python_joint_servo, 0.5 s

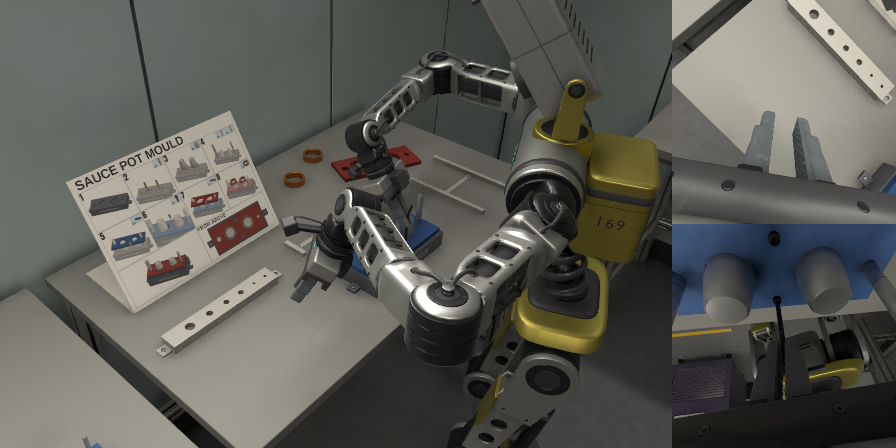R joints 89 24 -99 99 -61 85 82, 314 -35 129, -52 9 -85, -17 -98 0, 5. L joints 118 75 -119 131 -113 74 72, 418 302 183, 46 10 -88, 21 -98 0, 20. Torso joints 465. Base. Camera 76 1055 944, 28 -75 -60, -94 -35 1
right.servo_j([1.553, 0.413, -1.721, 1.725, -1.061, 1.486, 1.426])
right.gripper.move(0.005)
left.servo_j([2.056, 1.302, -2.069, 2.291, -1.966, 1.288, 1.258])
left.gripper.move(0.020)
torso.move(0.465)
base.move(0.000, 0.000, 0.000)

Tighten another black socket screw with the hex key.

right.servo_j([1.552, 0.465, -1.721, 1.769, -1.063, 1.420, 1.531])
right.gripper.move(0.000)
left.servo_j([2.056, 1.301, -2.069, 2.292, -1.966, 1.289, 1.259])
